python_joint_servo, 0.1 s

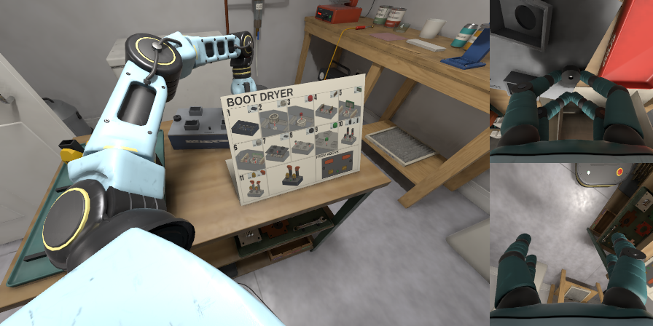R joints -11 131 25 120 -49 79 129, 382 -260 183, 0 0 -100, 0 100 0, 112, tips 19 -66 131, 19 66 131, -19 66 131, -19 -66 131. L joints -62 133 42 51 -46 91 -35, 534 429 97, -12 -23 -97, 88 -47 1, 22, tips 18 18 130, 19 -20 131, -19 -6 129, -19 5 129. Torso joints 574. Base. Head 42 48. Camera 112 53 472, 49 45 -75, 67 -74 0
right.servo_j([-0.184, 2.292, 0.444, 2.087, -0.861, 1.379, 2.251])
right.gripper.move(0.112)
right.move_thumb(0.019, -0.066, 0.131)
right.move_index(0.019, 0.066, 0.131)
right.move_middle(-0.019, 0.066, 0.131)
right.move_ring(-0.019, -0.066, 0.131)
left.servo_j([-1.088, 2.325, 0.733, 0.882, -0.799, 1.581, -0.612])
left.gripper.move(0.022)
left.move_thumb(0.018, 0.018, 0.130)
left.move_index(0.019, -0.020, 0.131)
left.move_middle(-0.019, -0.006, 0.129)
left.move_ring(-0.019, 0.005, 0.129)
torso.move(0.574)
base.move(0.000, 0.000, 0.000)
head.move(0.734, 0.839)

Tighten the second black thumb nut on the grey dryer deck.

left.servo_j([-1.089, 2.327, 0.732, 0.880, -0.802, 1.582, -0.616])
left.gripper.move(0.008)
left.move_thumb(0.017, 0.018, 0.130)
left.move_index(0.019, -0.019, 0.131)
left.move_middle(-0.019, -0.005, 0.129)
left.move_ring(-0.019, 0.006, 0.129)
